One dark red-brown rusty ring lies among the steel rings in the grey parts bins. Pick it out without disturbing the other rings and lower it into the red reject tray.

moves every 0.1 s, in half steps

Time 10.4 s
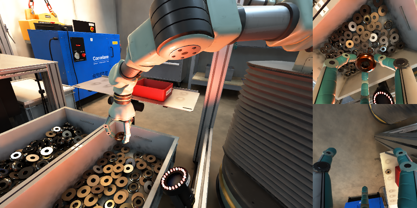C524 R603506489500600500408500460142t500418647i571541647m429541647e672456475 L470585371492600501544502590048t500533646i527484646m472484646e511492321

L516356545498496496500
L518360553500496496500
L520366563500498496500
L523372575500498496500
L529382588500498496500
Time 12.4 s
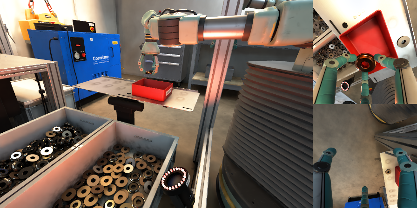C524 R603506489500600500408500460142t500418647i571541647m429541647e672456475 L493540452500600500540500592048t500533646i527484646m472484646e514491384

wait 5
L504496498
hold
L504496498
hold
Lt500488497i484508494m517510493
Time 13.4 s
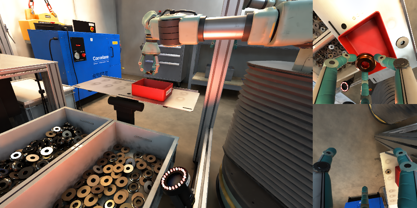C524 R603506489500600500408500460142t500418647i571541647m429541647e672456475 L494540452500600500540500592048t500533646i527484646m472484646e514491385

hold
hold
hold
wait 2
L506518499
L509540500
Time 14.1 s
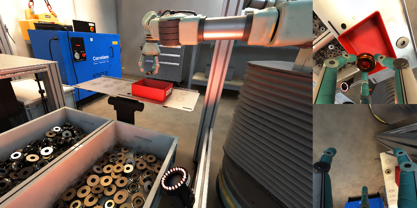C524 R604506489500600500408500460142t500418647i571541647m429541647e672456475 L494542452500600500540500592048t500533646i527484646m472484646e514491385

L512564501
L512576503
L510582502
L507584501
L504578500
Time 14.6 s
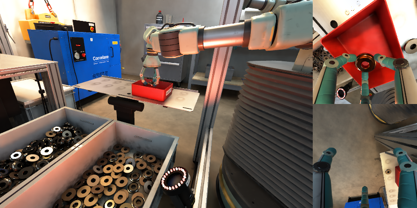C524 R603506489500600500408500460142t500418647i571541647m429541647e672456475 L495558453500600500540500592048t500533646i527484646m472484646e515500385

L504570498
L504558498
L504548498
L502536499
L502526499
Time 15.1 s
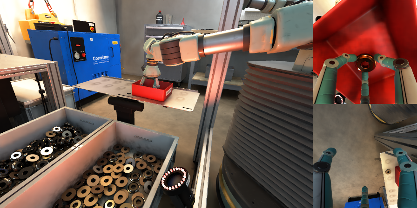C524 R603506489500600500408500460142t500418647i571541647m429541647e672456475 L496569453500600500539500592048t500533646i527484646m472484646e517506386

L502514499
hold
hold
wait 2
L502496499t500494498i492504497m509505497
Lt500499500i499500500m501500500
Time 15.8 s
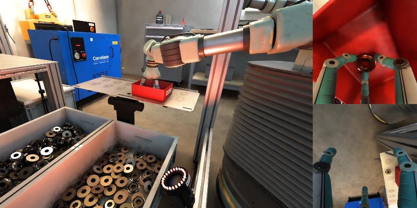C524 R603506489500600500408500460142t500418647i571541647m429541647e672456475 L496571453500600500540500592049t500533646i527484646m472484646e517508386

Lt500502500i501499500m499499500
Lt500503500i502499500m497499500
Lt500504500i504498500m497499500
Lt500504500i505497500m495498500
Li505498500m496498500
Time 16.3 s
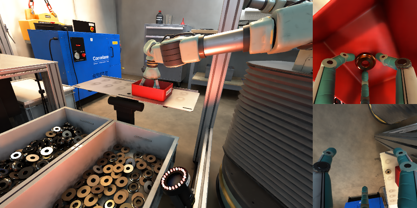C524 R603506489500600500408500460142t500418647i571541647m429541647e672456475 L496571453500600500540500592058t500538647i531481646m468482647e517508386

Lt500501500m497498500
hold
hold
L501488497
L501474497
L501452497
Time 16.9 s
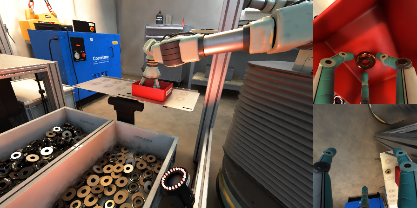C524 R603506489500600500408500460142t500418647i571541647m429541647e672456475 L495569453500600500539500592062t500539647i534481646m466481647e517507386

L502432499
L503414501
L502398499
L502386499e494446507
L501382497
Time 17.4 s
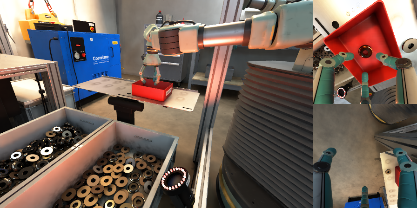C524 R603506489500600500408500460142t500418647i571541647m429541647e672456475 L495552453500600500539500592062t500539647i534481646m466481647e515498385

L504392498
L504404498
L504428498
L502454499
hold
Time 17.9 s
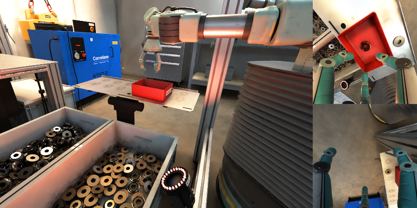C524 R604506489500600500408500460142t500418647i571541647m429541647e672456475 L495537453500600500540500592062t500539647i534481646m466481647e514489385

hold
hold
hold
hold
hold
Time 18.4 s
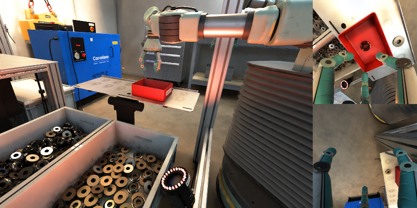C524 R603506489500600500408500460142t500418647i571541647m429541647e672456475 L495536453500600500540500592062t500539647i534481646m466481647e514488386

hold
hold
hold
hold
hold
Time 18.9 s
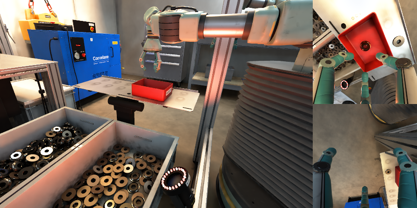C524 R603506489500600500408500460142t500418647i571541647m429541647e672456475 L495536453500600500540500592062t500539647i534481646m466481647e514488386

done
